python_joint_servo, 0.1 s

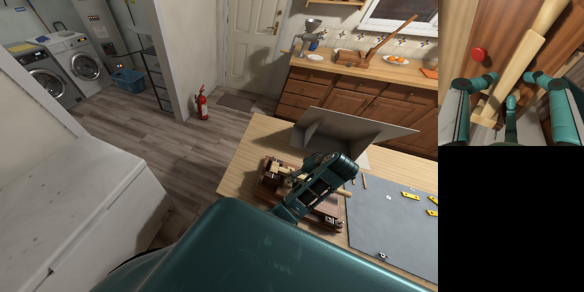R joints 119 39 94 20 -95 160, -133 -479 117, 3 -3 -100, -1 100 -3, 51, tips 0 -34 152, 30 17 153, -29 17 152. Torso joints 666. Base. Head -64 51. Camera 63 -68 695, 28 -56 -78, -90 -44 0
arm.servo_j([2.074, 0.674, 1.636, 0.356, -1.650, 2.789])
arm.gripper.move(0.051)
arm.move_thumb(0.000, -0.034, 0.152)
arm.move_index(0.030, 0.017, 0.153)
arm.move_middle(-0.029, 0.017, 0.152)
torso.move(0.666)
base.move(0.000, 0.000, 0.000)
head.move(-1.115, 0.891)

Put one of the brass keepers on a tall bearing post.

arm.servo_j([2.074, 0.679, 1.638, 0.356, -1.657, 2.791])
arm.gripper.move(0.052)
arm.move_thumb(0.000, -0.035, 0.152)
head.move(-1.114, 0.891)
